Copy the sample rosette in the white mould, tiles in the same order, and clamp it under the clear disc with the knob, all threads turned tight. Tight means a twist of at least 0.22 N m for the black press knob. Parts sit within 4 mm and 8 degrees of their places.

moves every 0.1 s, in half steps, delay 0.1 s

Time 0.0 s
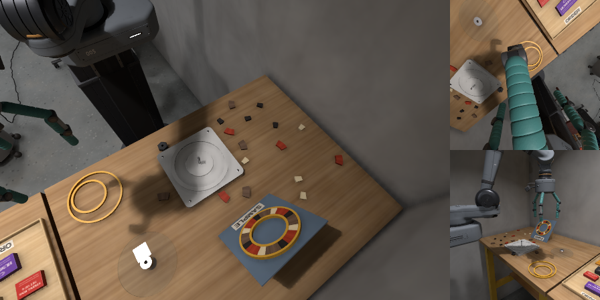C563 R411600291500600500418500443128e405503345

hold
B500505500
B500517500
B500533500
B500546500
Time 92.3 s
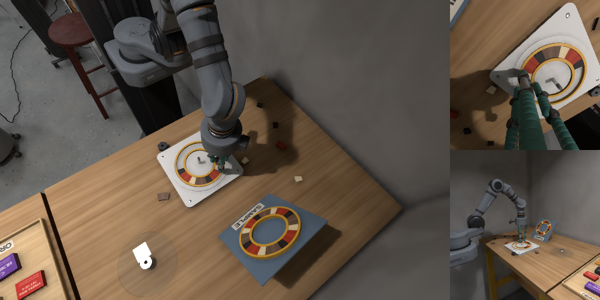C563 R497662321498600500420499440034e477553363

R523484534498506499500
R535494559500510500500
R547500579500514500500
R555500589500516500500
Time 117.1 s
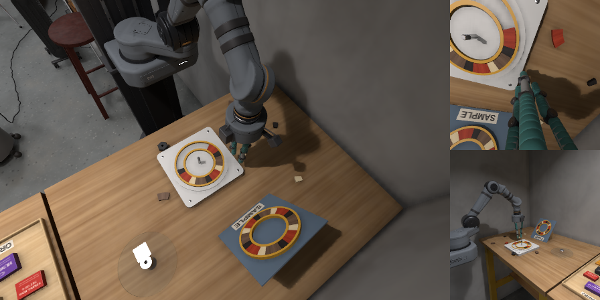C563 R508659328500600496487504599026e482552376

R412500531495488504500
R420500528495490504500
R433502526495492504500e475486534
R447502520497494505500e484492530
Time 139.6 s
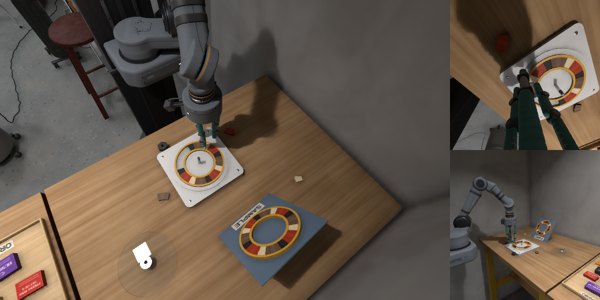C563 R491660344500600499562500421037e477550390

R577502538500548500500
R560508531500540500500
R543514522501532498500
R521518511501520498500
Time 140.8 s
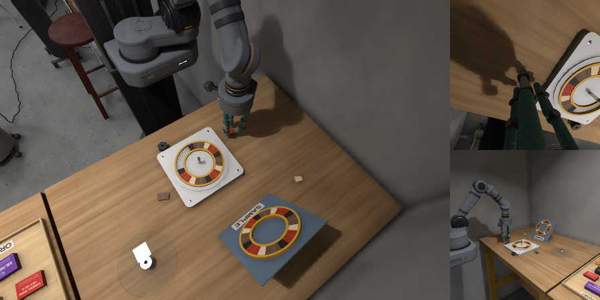C563 R507666353500600500525500403037e485554392

R501514503
R500508500
hold
hold
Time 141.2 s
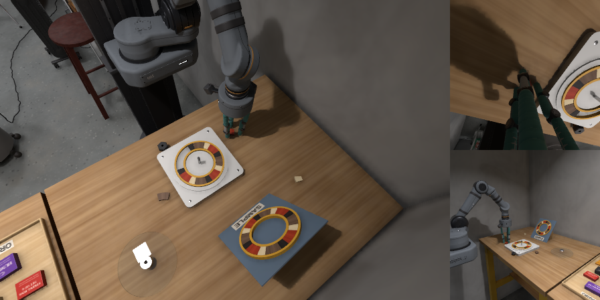C563 R508668353500600500524500403037e486555391

R501500498500500500487
hold
hold
hold
hold
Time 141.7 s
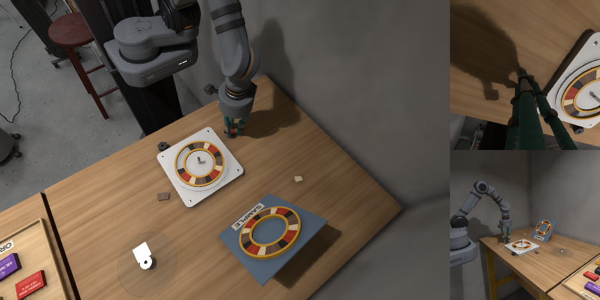C563 R508668353500600500524500403027e486555391

hold
R500500500500500500495
hold
hold
hold
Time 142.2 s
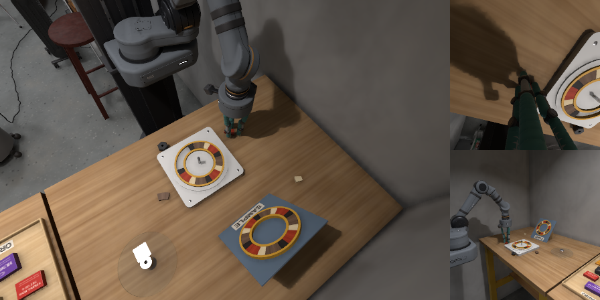C563 R508668353500600500524500403026e486555391

hold
R500486500500502500500
R496470498500508500500
R484462492499528497500
R472464485499550497500
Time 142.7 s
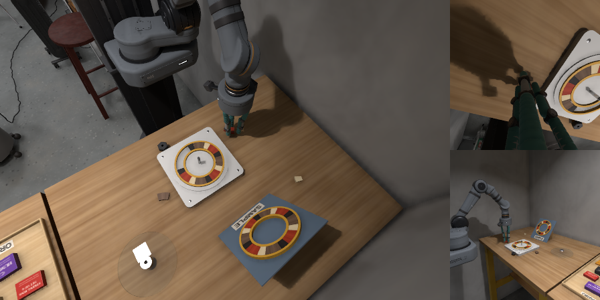C563 R506663352501600499515499401026e483552393

R460476477499562497500
R454488472499562497500
R450496470499562497500e476500490
R449500471499562497500e477506492
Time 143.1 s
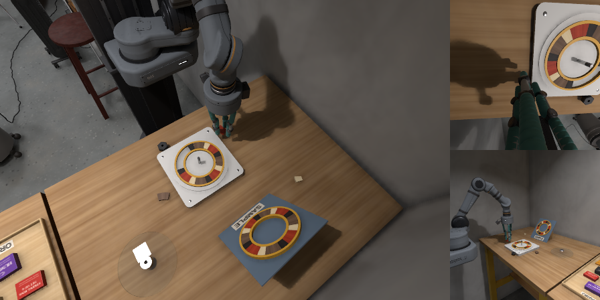C563 R497659346503600498468499405026e477551392

R451500472500562496500
R451500472500560496500
R450500470501560498500
R449498471502560496500
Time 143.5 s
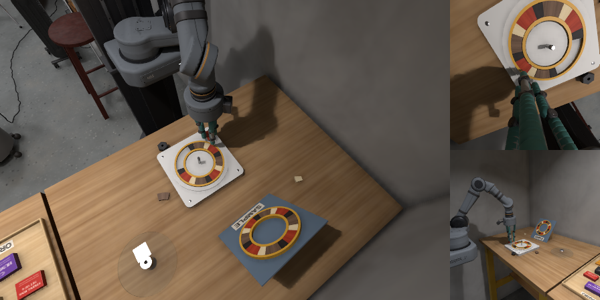C563 R486659340505600497428501430026e472551389

R451498472500560496500
R450500470500562496500
R452500471502560496500
R450500470503560495500
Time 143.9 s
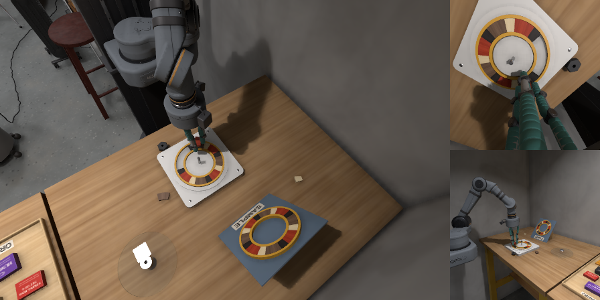C563 R475659334506600495405505470026e467551385

R454500472501558494500
R458500476500550496500
R474506484501534498500
R489510494501520498500
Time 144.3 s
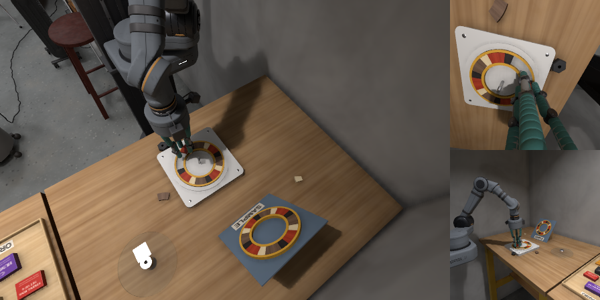C563 R467659329508599494401509506026e463552381

R496508498
hold
hold
hold
R502504501500502500500
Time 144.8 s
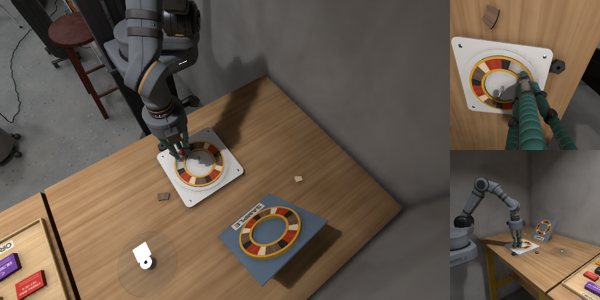C563 R466660328508599494401509510026e463552381

R502508501
R502508501
R499506502
R496504503
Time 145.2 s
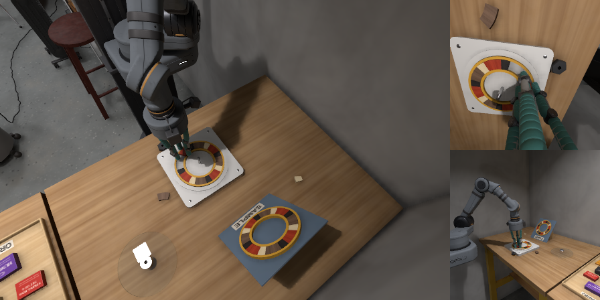C563 R466662329508599494401509511026e463553380

R495502504500502500500
R500502504504504505500
R504502502507506508500
R504504500506508510500
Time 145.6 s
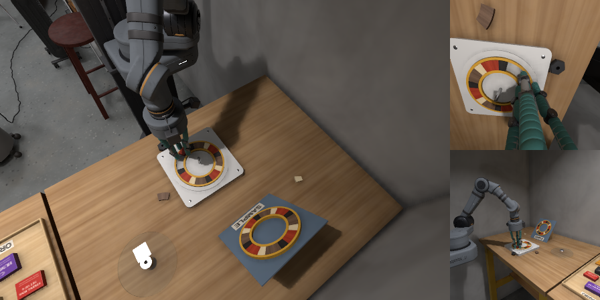C563 R466662329506600496401507513026e464553379

R504502502505510507500
hold
hold
R500500500500500500500
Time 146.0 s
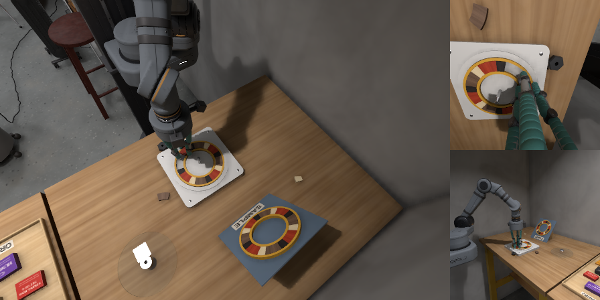C563 R467663330502600499402502519026e465554378

hold
R502500501500500500514
R500500500500500500507
R500500500
hold
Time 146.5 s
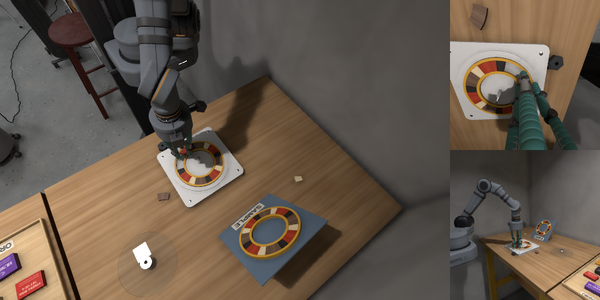C563 R467663330502600499402502519034e465554378

R500498500
R502486501
R505472498500498500503
R521456495500492500500
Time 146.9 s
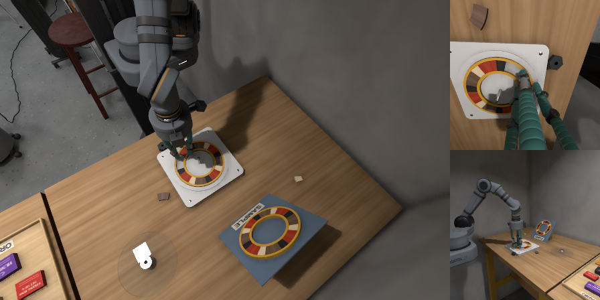C563 R467661330502600499402502519034e465552379

R539450491497486501500
R566462485497480501500
R592478480497476501500
R601492474496474500500
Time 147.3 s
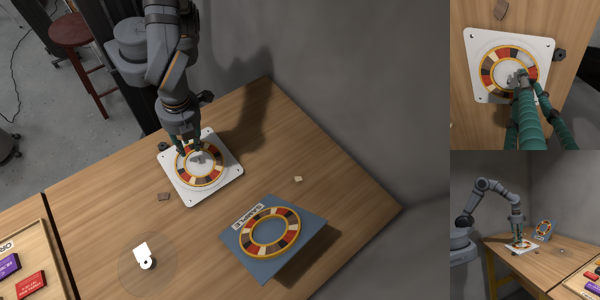C563 R478652327501600497400502506037e471551381

R606498474496472500500
R603500475496474500500e548526482
R604500473494474499500e549530483
R606502474494474499500
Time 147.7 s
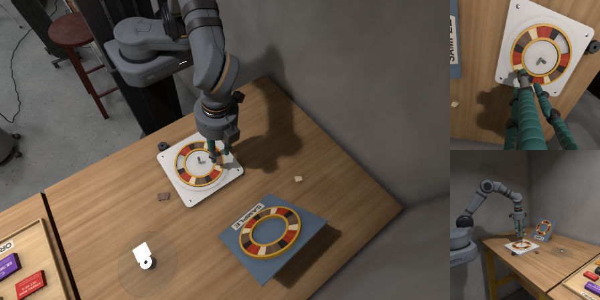C563 R501651322501600495401500486037e482557377

R605500476494474499500
R606500474494474499500
R606500474494474499500
R603500475494474499500
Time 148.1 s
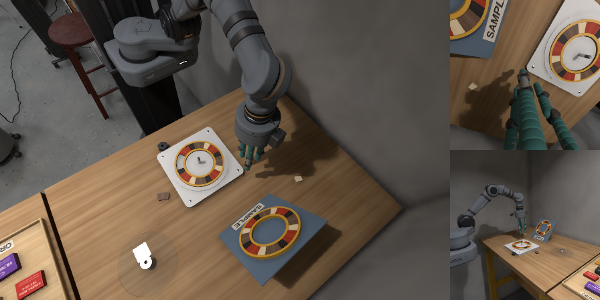C563 R524651316502600491406499467037e494564371

R604500473493474501500
R602504472495474502500
R600512473496474500500
R583526475496476500500
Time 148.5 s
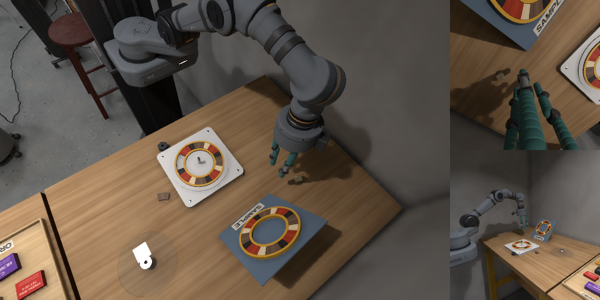C563 R547651311501599488414495449037e507577362

R567536480496480500500
R543542486496484498500
R523544490496488498500
R512534495496492498500
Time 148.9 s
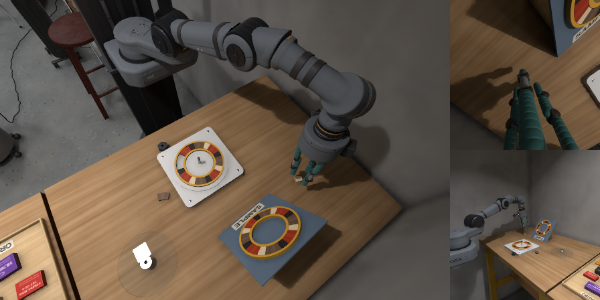C563 R559660308502599486422493438037e513589357

R505522498498496499500
hold
hold
hold
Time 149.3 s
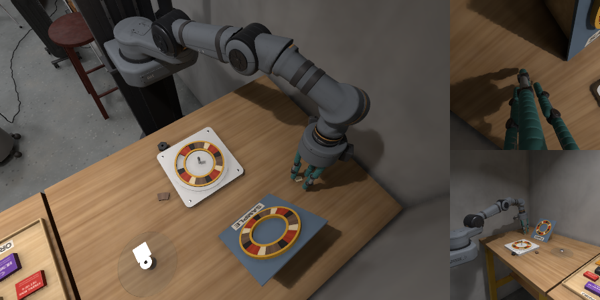C563 R560664308502599485424492436037e513590358

R500500500
R500502500
R500510500
R500516500
